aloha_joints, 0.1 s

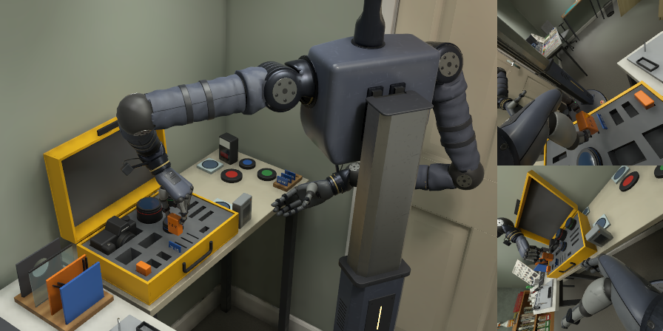R joints -19 20 -44 105 72 -38 27, 174 112 161, -51 86 -9, 78 42 -46, 96, tips 15 -12 123, 21 106 124, 4 106 125, -13 107 122, -28 104 102. L joints -13 88 -31 105 -75 74 41, 211 443 172, 0 0 -100, 82 58 0, 19, tips 14 -23 124, 15 -69 125, 7 -45 63, -10 -42 56, -22 -42 51. Torso joints 879. Base. Camera -1264 837 1290, 79 -32 -53, -36 -93 3
[-0.221, 1.534, -0.533, 1.825, -1.307, 1.298, 0.712, 0.20, 0.014, -0.023, 0.124, 0.015, -0.069, 0.125, 0.007, -0.045, 0.063, -0.010, -0.042, 0.056, -0.022, -0.042, 0.051, -0.324, 0.345, -0.771, 1.835, 1.262, -0.661, 0.468, 1.00, 0.015, -0.012, 0.123, 0.021, 0.106, 0.124, 0.004, 0.106, 0.125, -0.013, 0.107, 0.122, -0.028, 0.104, 0.102, 0.879, 0.000, 0.000, 0.000]

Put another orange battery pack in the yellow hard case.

[-0.308, 1.646, -0.620, 1.754, -1.200, 1.167, 0.501, 0.05, 0.017, -0.055, 0.113, 0.020, -0.038, 0.113, 0.007, -0.045, 0.063, -0.011, -0.042, 0.056, -0.021, -0.041, 0.052, -0.325, 0.344, -0.771, 1.836, 1.259, -0.661, 0.469, 1.00, 0.015, -0.012, 0.123, 0.021, 0.106, 0.124, 0.004, 0.106, 0.125, -0.013, 0.107, 0.122, -0.028, 0.104, 0.102, 0.879, 0.000, 0.000, 0.000]
